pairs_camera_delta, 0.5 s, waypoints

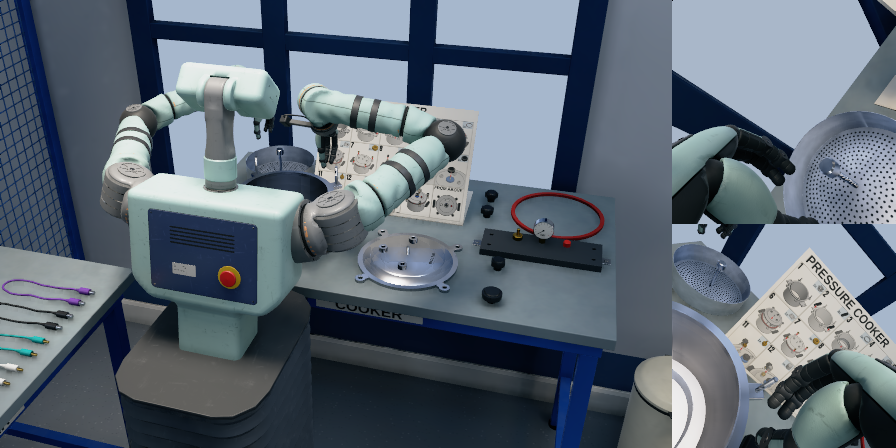R -23 -150 1860, -3 89 46, 35 -42 83, 17, tips 13 24 104, 20 54 105, 6 54 105. L -204 -259 2187, 0 86 51, -43 46 -78, 40, tips 13 -13 105, 20 -65 105, 5 -65 105. Base. Camera 1924, -1 -85 -52

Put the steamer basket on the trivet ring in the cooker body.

R: position x=+140 y=-22 z=-34 rotation rx=+2.1 ry=-0.6 rz=-1.9 grip=-1 index index_x=+0 index_y=+0 index_z=+0 middle middle_x=+0 middle_y=+0 middle_z=+0 | L: position x=+44 y=+6 z=+32 rotation rx=+1.0 ry=+1.3 rz=+0.4 grip=+1 thumb thumb_x=+0 thumb_y=+0 thumb_z=+0 index index_x=+0 index_y=+0 index_z=+0 middle middle_x=+0 middle_y=+0 middle_z=+0 | base forward=+0 left=+0 turn_left=+0.0
